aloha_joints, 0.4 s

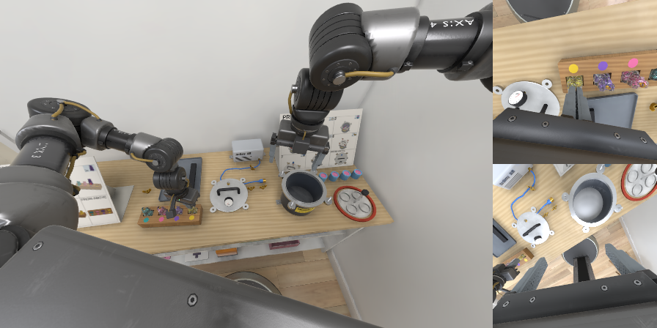R joints 115 6 -98 104 -79 23 -171, 456 -33 1134, 0 0 -100, 0 -100 0, 110. L joints 85 49 -117 131 -68 -25 -13, 358 316 875, 5 1 -100, 2 100 1, 1. Torso joints 799. Base. Camera 125 20 1490, 62 16 -77, 25 -97 0
[1.488, 0.861, -2.046, 2.289, -1.187, -0.442, -0.226, 0.01, 2.013, 0.109, -1.704, 1.823, -1.376, 0.405, -2.988, 1.00, 0.799, 0.000, 0.000, 0.000]

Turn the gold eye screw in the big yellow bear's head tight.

[1.480, 0.863, -2.045, 2.284, -1.181, -0.447, -1.187, 0.00, 2.009, 0.110, -1.706, 1.826, -1.374, 0.399, -2.987, 1.00, 0.801, 0.000, 0.000, 0.000]
